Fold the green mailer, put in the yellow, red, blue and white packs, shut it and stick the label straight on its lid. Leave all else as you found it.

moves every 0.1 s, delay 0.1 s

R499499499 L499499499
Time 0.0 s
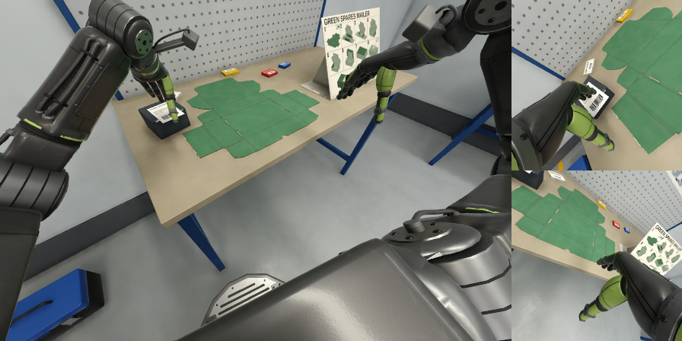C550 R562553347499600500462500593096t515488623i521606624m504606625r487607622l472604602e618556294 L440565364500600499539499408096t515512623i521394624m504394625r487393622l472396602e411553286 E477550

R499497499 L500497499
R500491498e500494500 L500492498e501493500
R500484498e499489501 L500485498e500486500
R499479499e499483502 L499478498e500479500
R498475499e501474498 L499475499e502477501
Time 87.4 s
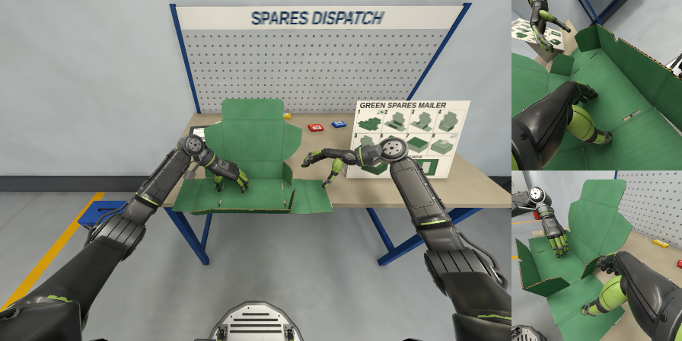C545 R552608354448583481443482580085t515497625i521597625m504597625r487597622l473595606e604600276 L475629354500600501400500504082t517498625i521403626m504400625r488403622l473402606e417599295 E500545

R501502500508485492500 L495468494499498500500
R500505498508485492500 L501455489500492499500t499504500i500498500m500499500r500497500l499498499
R501507497508486492500 L504458483500486498500t499508499i500493499m500494500r500493500l499495497
R500508497508485492500 L506463480500483498500t500509499i500492499m500492500r500491500l499493496
R500508498508485492500 L505470481500483499500t500507499i500494499
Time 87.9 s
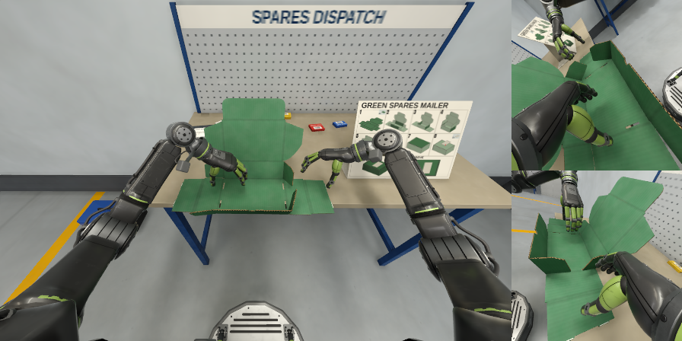C545 R554611354467593482420483558085t515497625i521597625m504597625r487597622l473595606e603596281 L475612348501600501401501489093t515507624i521399625m504399625r487398622l472401605e414597294 E500545

R499510499508485491500 L505483481500483499500i500497499
R499510499508485491500 L505494481500482498500
R499509498508485492500 L505498480500482498500m500499500
R500508498508486492500 L506499479500482499500
R500509497508486492500 L506499480500482499500
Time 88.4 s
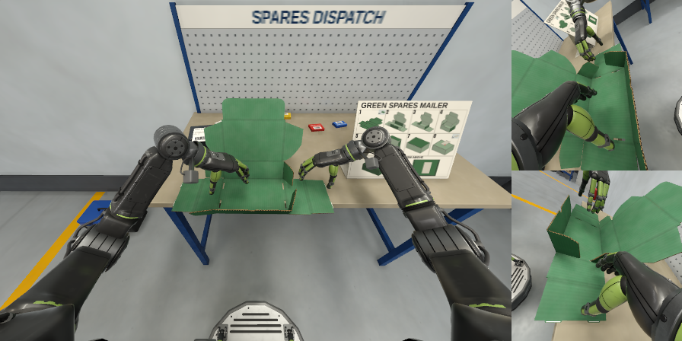C545 R555617354487599490405490530085t515497625i521597625m504597625r487597622l473595606e601594285 L479606338503600502410503457096t515512623i521397625m504394625r487393622l472398604e410601288 E500545

R500512497507486492500 L505499480500482499500
R500518498506488493500 L505499480500482499500
R500523499505491495500 L505502481500483499500e507512492
R499520499503495498500 L504510486499483500500
R499514499 L503519492498483502500
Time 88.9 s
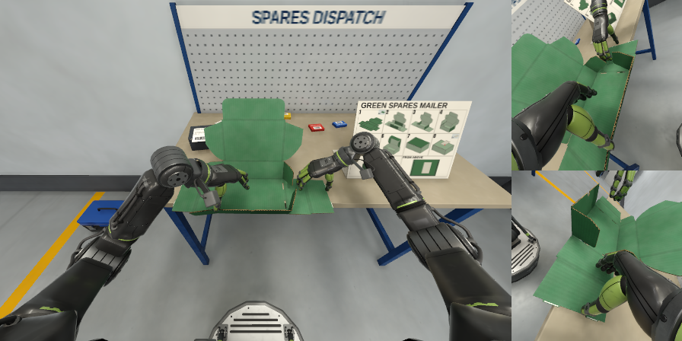C545 R555628354500600500400500508085t515497625i521597625m504597625r487597622l473595606e599595285 L482608328503600503432504426096t515512623i521397625m504394625r487393622l472398604e411608282 E500545

R500511499 L502526496496483503500
R500512498 L501529499495484503500
R500512498m500500501 L500524505495488503500
R501512499t500501500 L501517510495491503500
Rm500501502 L501513512495493503500
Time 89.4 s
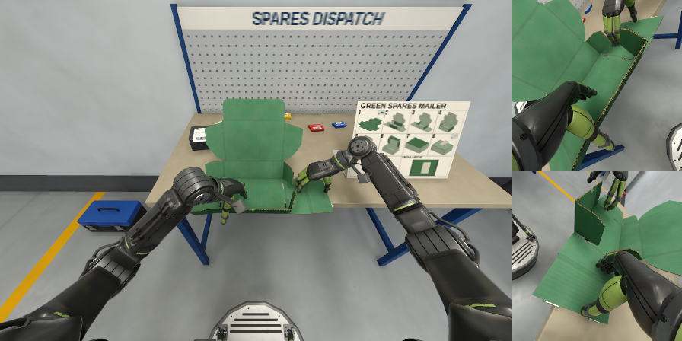C545 R555629355499600502400499507086t515495624i521597625m504596624r487597622l473595606e599596286 L482621330498600494454494411096t515512623i521397625m504394625r487393622l472398604e417613281 E500545

Rt500502500 L501511512496495503500
Rt500503500m499502502 L501507514498497501500
L501505515
L500507511
Rt499504501m499502502 L500511505
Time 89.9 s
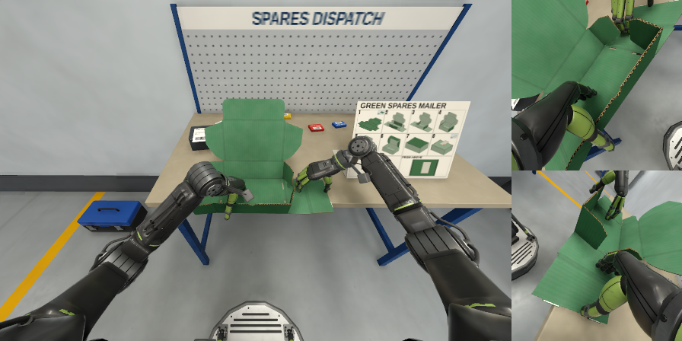C545 R555629355499600502400499507086t515495624i521597625m505596625r487597622l473595606e599596286 L483625336496599490459489409096t515513623i521397625m504394625r487393622l472398604e419612283 E500545

Rm499503502 L500513502
L499512501
Rt499504501 L499508500
Rm499503502
Rt500504501
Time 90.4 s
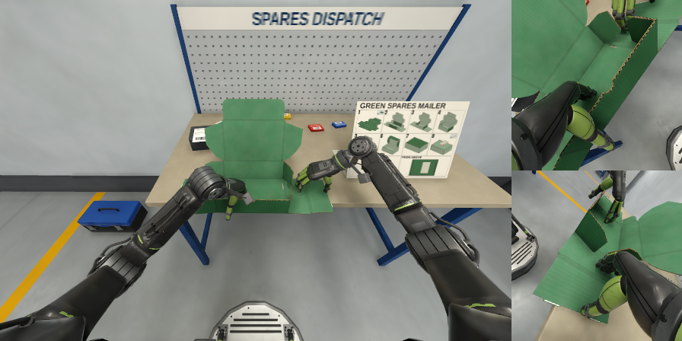C545 R555629355499600502400498508086t515496624i521597625m504596625r487597622l473595606e599596287 L483628337497600493459492409096t515512623i521397625m504395625r487393622l472398604e418614281 E500545

Lm500498501
L500505500t500499500
L500500500
R500513499 L499496498
L500497497
L500500497t500501500
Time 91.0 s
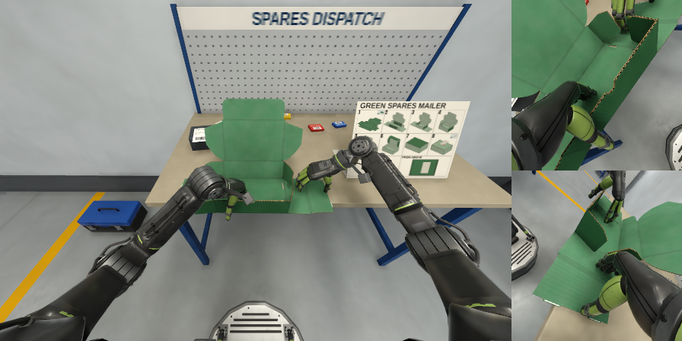C545 R555629355498600502400498507086t515496625i521597625m504596626r487597622l473595606e599596286 L482627336496600491459491409096t515511623i521397625m504393626r487393622l472398603e418613281 E500545

Rt499505500m498504501 L500505497m500501500
R500509497t499497500i500507500m498512501r500508500l499506498 L500508499
R500496493498502500500t499493499i500509499m498516500l499507497 L500508500m500502500
R500483488499504504500t501491499m499517500r500508500l500507497 L499507500498500501500
R501480485502506509500m501507498l500505497
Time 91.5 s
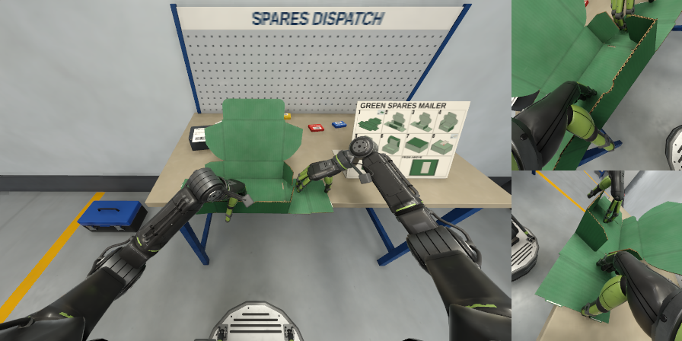C545 R555628353498600501400498508096t514494624i521604625m503605627r487603622l472600605e599596285 L483628335497600493459492409096t515513623i521397625m504394625r487393622l472398603e418614280 E500545

R503486482503508513500m501497499 L499506497t500499500
R503491480503509515500m501494500 Lm500499501
R503491480503509515500m501495500 Lm500499501
R502492481503509515500
R501493481503509515500
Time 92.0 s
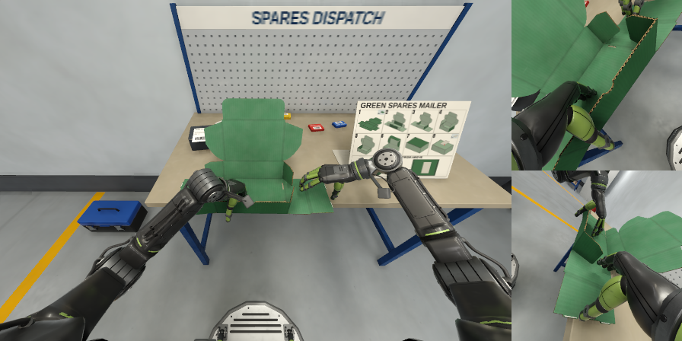C545 R556621343473596509407471523096t515488623i521606624m504607625r487607622l473602603e609602265 L483628335497600493459492409096t515512623i521397625m504394624r487393622l472398603e418614280 E500545

R500494481503510515500 Lm501499502
R499495481504510514500
R497497481505511512500
R494498482506513510500 Lm501498501
R493499483506513510500
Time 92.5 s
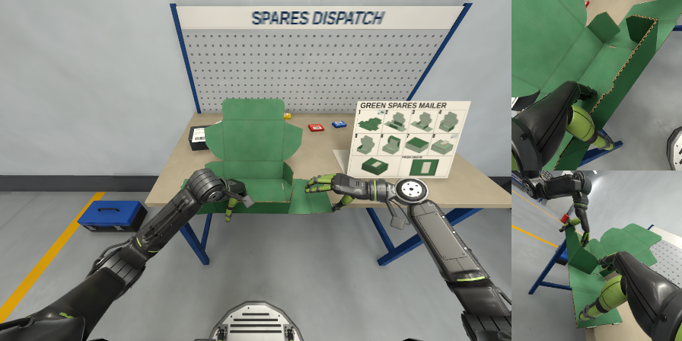C545 R555618334454586523422449536096t515488623i521606624m504606625r487607622l473602603e611608247 L483628335497600493459493409096t515512623i521397625m504394626r487393622l472397603e418614280 E500545

R493499483506513511500 Ll500498499
R494499483507513511500
R494500484507512510500
R493501487507512510500
R492503491508512510500
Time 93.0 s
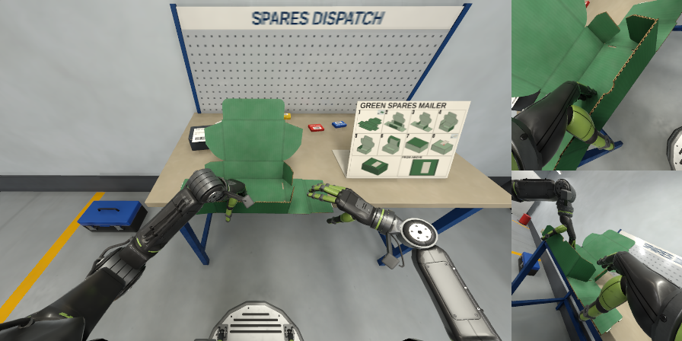C545 R552617326447571545444430545096t515488623i521606624m504606625r487607622l473602603e601617224 L483628335497600494459493409096t515512623i521397625m504394626r487393622l472396602e418614280 E500545

R492506497510511509500
R491508502511510509500
R491509505511510509500e451514489
R491509505511510509500e454511492 Lm501499500
R491509505512510510500e457508495
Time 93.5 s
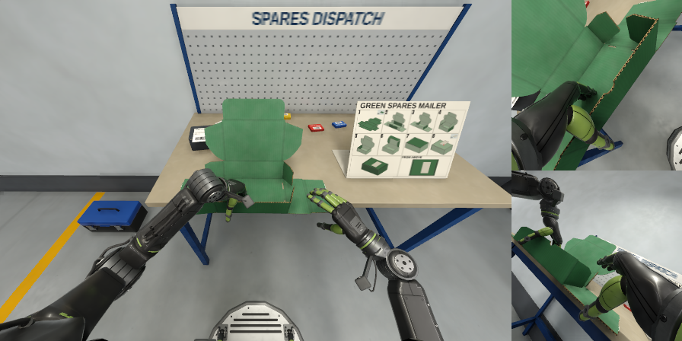C545 R548620325448549570470413538096t515488623i521606624m504606625r487607622l473602603e571627211 L483628335497600493459493409096t515512623i521397625m504393626r487393622l472395602e418614280 E500545

R492508506511509509500e464506500
R493504513506505504500e487505508
R495500521e509504516 Lt500501500
R496497524500500500500e519503520
R497495521e519501518
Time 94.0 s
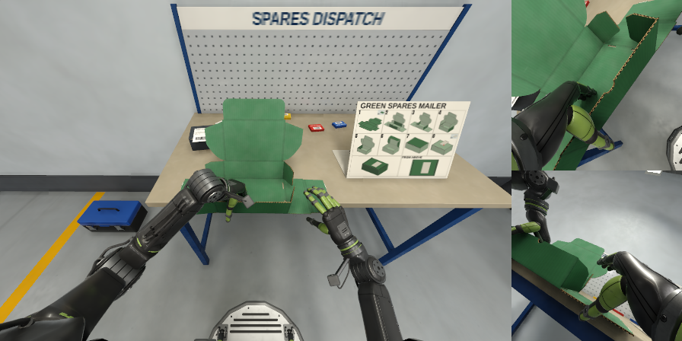C545 R544622331452534581482406529096t515488623i521606624m504606625r487607622l473602603e565629214 L483628335497600493459493409096t515512623i521396625m504393625r487393622l472395602e418614280 E500545

R499489511502499501500e517499510 Lt500499500
R500482501504498502500 Lm501501501
R499478497505497503500 L499506498m501502502
R498477496506497504500 Lm501503502
R496478496507496505500t499504501
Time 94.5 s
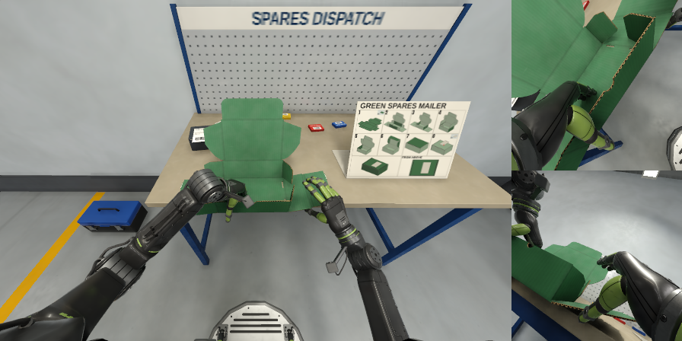C545 R543616336449529581484404524096t516485622i521606624m504606625r487607622l473602603e571629219 L483629335497600493459493409096t515512623i521396625m504391625r487393622l472395602e418614280 E500545

R494480497508495506500
R492482498509493506500t500506502 Lm501505502
R491485500509490507500t500507502
R489488501509488508500t501507502e499504521 Lm500506502
R488491501508488508500t501508502e499503522 Lm500507501
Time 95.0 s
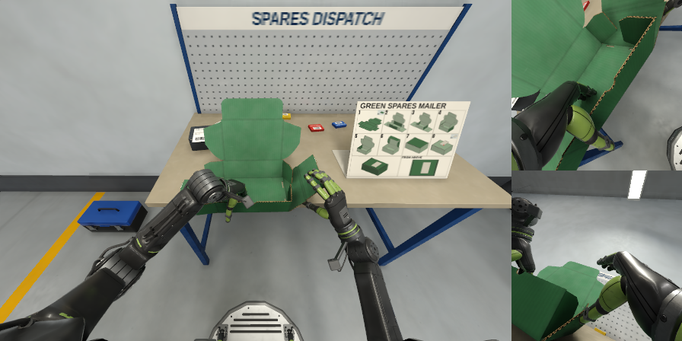C545 R540605334437510577493401508096t514485622i521606624m504606625r487607622l473602603e567631225 L483629335497600494459493409096t515513622i521396625m504391625r487393622l472395602e418614280 E500545

R488494502508487508500 Lt500499500
R488495502507488508500t502506502
R492497502504493505500l499502499 Lm501507502
Rt502504501 Lt499498500m501508502
hold
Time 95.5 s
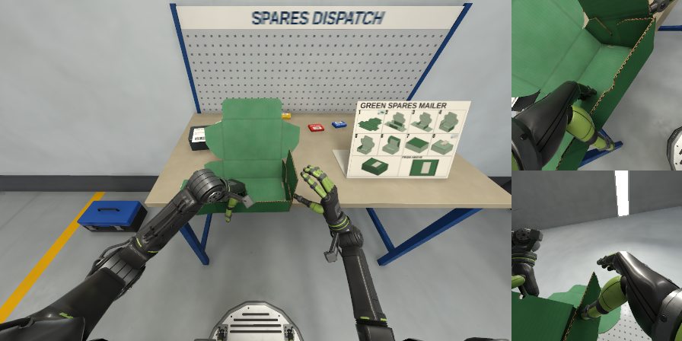C545 R534601334423491563507400495096t514491624i521606624m504606625r487607622l472603603e565632235 L483629335497600494459493409096t515512622i521396625m504392625r487393622l472395602e418614279 E500545

Rt502501500 Lt500497500
Lt500497501m500509503
Lt500497501
hold
Rt503500500
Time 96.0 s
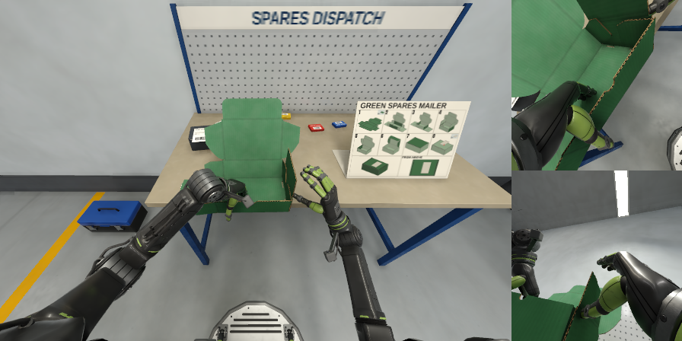C545 R534601335423492563507400495096t515492623i521606624m504606625r487607622l472604602e565632235 L483628335497600494459493409096t515508623i521396625m504392625r487393622l472395602e418614280 E500545

Lm501509502
Lm501510502
Lt500501500
hold
Rt503500500 Lt501500500
Lm500510502
hold
hold
Lm500510502
Lm500511502
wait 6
Lm501511501
R499500499
R501501500503498504500
R503503502506496508500 Lm500511502
R503503504507496510500 Lt499500500
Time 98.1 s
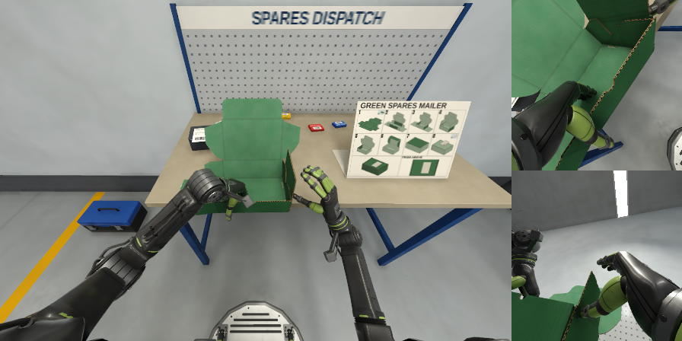C545 R534601335422489562509401493096t516492623i521606624m504606625r487607622l472604602e564632236 L483629335497600494459493409096t516508623i521396625m504394625r487393622l472395602e418614279 E500545

R503503504507496510500t500507502i500496501m500495500r500495500l500497502 Lm500510502
R501505504506495507500t499510502i500488501m500488500r500488500l501491505
R499508504504496505500t498509501i500488501m500487500
R498509504503496504500t499505500i500492499m500488500r500490499l501491504
R498509503502496502500t500506499i500492499m500492500r500493500l500495502
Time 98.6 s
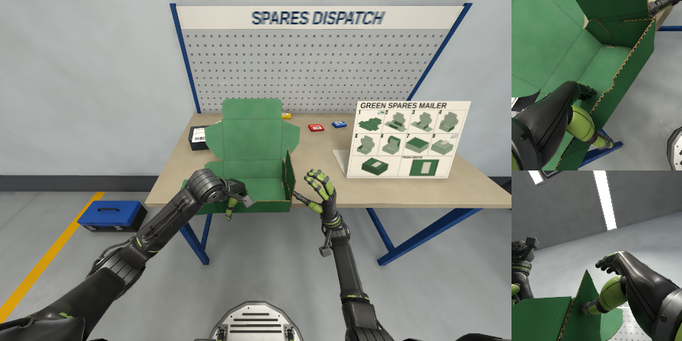C545 R536604336420470553525405484078t515501625i521593626m504594625r487596622l473596607e560632247 L483628335497600494459493409096t515508623i521396625m504394625r487393622l472395602e418614279 E500545

R497505503498497496500i500496499l500493502
R495500504494498489500t501504500i500495500m500495500r500495500 Lt501500500m500509503
R495497504492498486500t501509500i500495500r500495500e523498493
R495497503491497486500t502517499i500491500m500494499
R495497504491497486500t501512500i500494500m500497500r500499500 Lt500501500
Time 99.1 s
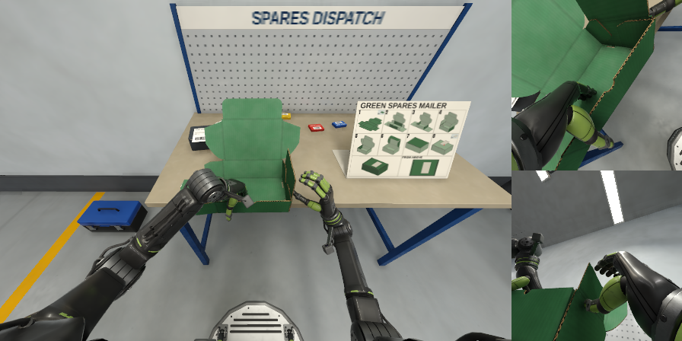C545 R534607339414487550511401493060t514510624i521585625m504586625r487587622l473588609e569631246 L483628335497600494459493409096t516508623i521396625m504394626r487393622l472395602e418614280 E500545

R495497504492497485500t501500500i500501500m500501500r500501500l500501500 Lt499503500m500508502
R496497504493495486500t500488501i500506501m500504501 Lt499504500
R495498505493493487500t500489500i500504500m500501500r500499500l500499500
R495498506494492486500t500486500i500509500m500506500r500505500l500504499 Lm501508501
R495499507495491487500t500494500m500503500r500503500l500501500
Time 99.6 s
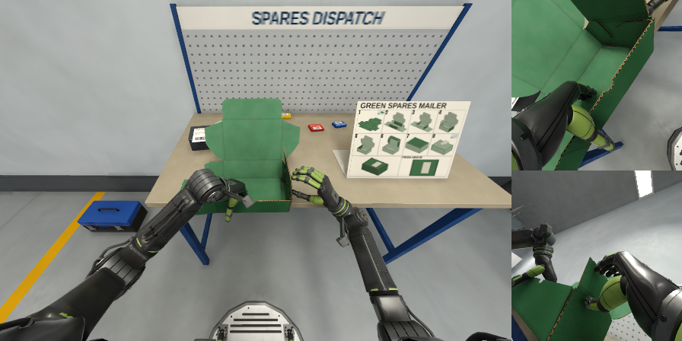C545 R532607341411515542487401506061t515510625i521585626m504586625r487587622l473589609e580627249 L483628335497600494459493409096t515513623i521396625m504394626r487393622l472395602e418614280 E500545

R495500507495490487500t500491500i500512499m500508500r500508500l500505499
R495501507496489487500i500510499l500504498e522482526
R495501506497489487500 Lm500507501
R495501506497489487500t500495500i500507499m500505500r500504500l500506498
R494501506497489487500i500504500 Lt500499500
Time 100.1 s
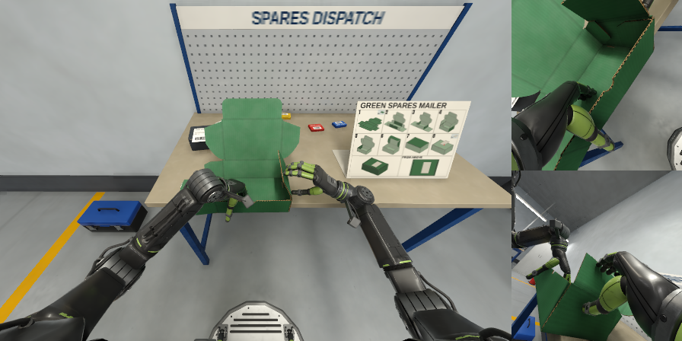C545 R530608344411539523462408509082t515500624i521599625m504594625r487595622l473592608e591619261 L483628335497600494459493409096t515513623i521396625m504394625r487393622l472395602e418614279 E500545

R494502506498489486500i500501500
R494502506499489486500i500496501 Lm501507502
R493502505499490486500t500502500i500493501m499499500r500499500l500499500
R492504502499494486500t501508501i500494501m499496500
R492505500499498487500t501520501i500489502m500493500r500495500l500496502 Lm500506502
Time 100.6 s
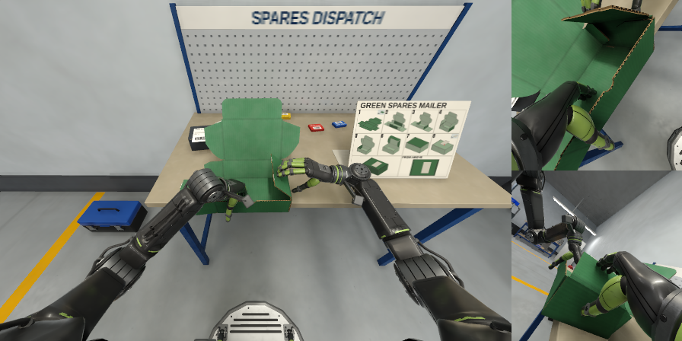C545 R528610346421561503439421502088t515496625i521599625m505598625r487597622l472598606e593609276 L483628335497600494459493409096t515512623i521396625m504395625r487393622l472395602e418614279 E500545

R492505499500500487500t502534499i500483502m500488500
R493506499500500486500t502539495i499478501m500485500r500495500l500496502
R493506499500500486500t501526496i499483500r500496500l500496502 Lm500506502
R492506499500500487500t501522494i500483498m500487499r500490500l500490502
R491507499500500487500t501516495i500484497m500486499r500485500l500486501
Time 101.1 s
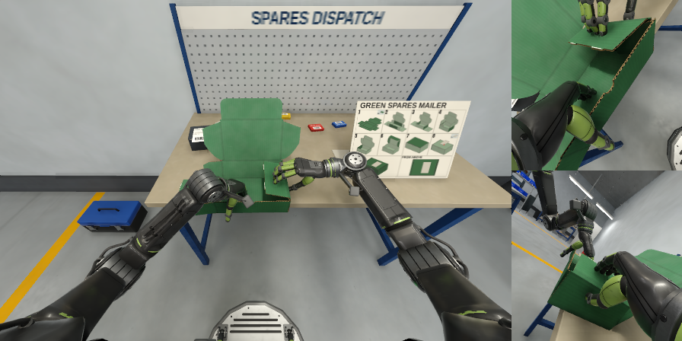C545 R525613347438578501422438501051t516521625i520586627m504588625r487591622l472593608e595604280 L482628335496600494459493409096t515512623i521396625m503395625r487393622l472395602e417614279 E500545

R492510499500500487500t501511496i500485498m500487499 Lm502505502
R496508499499500495500t500504499i500491499m500492500r500497500l500496499 Lm502505502
R500504499499500504500t500496500i500497500m500496500r500503500l500505499
R502500499500500510500t499477501i500513500m500511500r500511500l500515498 Lm502505502
R502498499500500512500t499475501i500516500m500513500r500517500l500517496e499507493 Lm502504502
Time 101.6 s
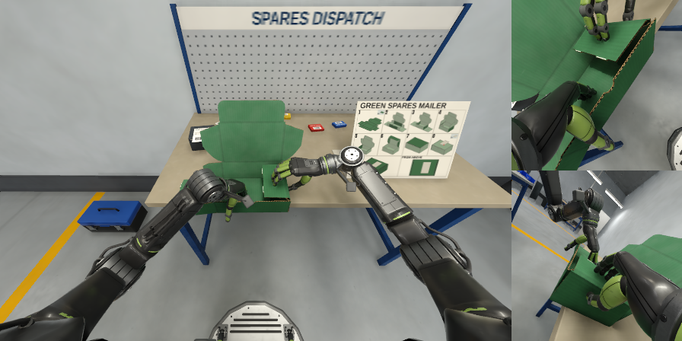C545 R525614347444583501417444501048t515520624i521582625m504584625r487581622l473582609e596603281 L483628335497600494459493409096t515512623i521396625m503395626r487393622l472395602e418614280 E500545

R502496499500500513500t500478500i501517499m500515500
R502495500500500511500t500496499i501506499m500505500r500505499l500502500 Lt500499500
R499498499500500503500i500498500 Lm502503501
R496502499500500493500t500504500i500494500m500497500r500497500l500494503 Lt500499500m502502501
R495505499500500488500t500506500i500493500m500495500r500495500
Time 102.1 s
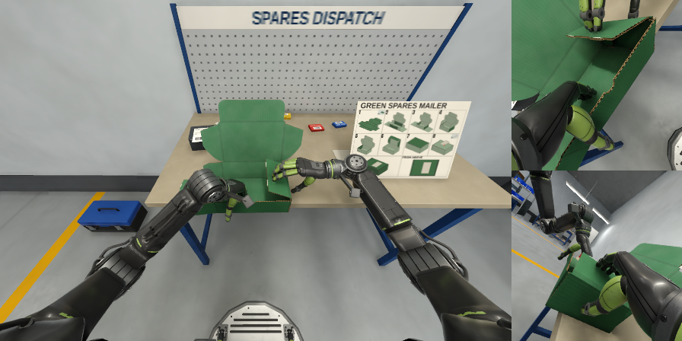C545 R526613347432574501426432501084t515499624i521598625m504598625r487594621l472595607e596605279 L483628335497600494459493409096t515512623i521396625m504395626r487393622l472395602e418614279 E500545

R494506499500500487500i500493500m500494500 Lt500501501m502502501
R494507499500500487500i500493501m500494501
R495508499499500488500m500494501 Lm502502501
R497507499499500491500t500502500i500496501m500499501r500497500l500497501
Rt500508501i500494501m500497501 Lm502502501
